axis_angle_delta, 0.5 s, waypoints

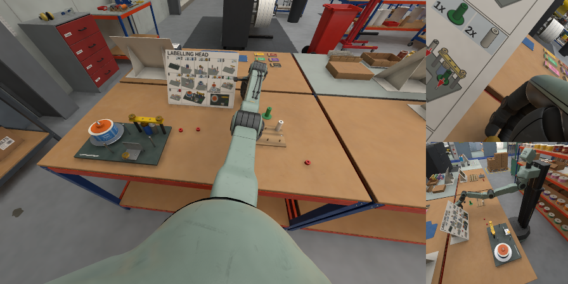R 938 -90 34, 4 1 -100, 100 3 4, 21, tips 20 35 149, 31 75 150, 8 76 149, -13 51 68. Base. Head 7 52. Camera 105 9 578, 61 8 -79, 12 -99 0

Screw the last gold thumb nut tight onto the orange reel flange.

position: 0.0 0.0 3.7; gripper: 0.7; thumb: 0.2 1.3 -0.3; index: -0.1 -0.7 -0.2; middle: 0.0 -0.6 -0.2; ring: 0.0 0.1 0.0
base: 0.0 0.0 0.0
